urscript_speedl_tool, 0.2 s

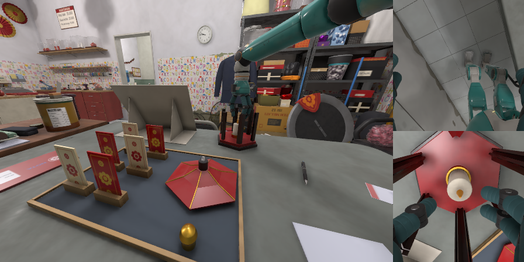R 191 135 592, 0 100 -2, 39 -2 -92, 49, tips 0 -34 146, 12 33 146, -12 32 146. L -396 -61 -37, 0 100 0, 70 0 72, 126, tips 0 75 145, 12 -74 147, -12 -74 147. Base. Head -46 20. Camera 271, 0 34 94, 100 0 0

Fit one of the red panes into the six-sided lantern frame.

speedl(in_tool([-0.027, 0.006, -0.190, 0.01, 0.00, 0.04]), a=5) # right
rq_move(155) # right
set_thumb([0.000, 0.000, 0.000]) # right
set_index([0.000, 0.000, 0.000]) # right
set_middle([0.000, 0.000, 0.000]) # right
speedl(in_tool([0.000, 0.000, 0.000, 0.00, 0.00, 0.00]), a=5) # left
rq_move(0) # left
set_thumb([0.000, 0.000, 0.000]) # left
set_index([0.000, 0.000, 0.000]) # left
set_middle([0.000, 0.000, 0.000]) # left
set_base([0.000, 0.000, 0.00])
set_head([0.00, 0.00])
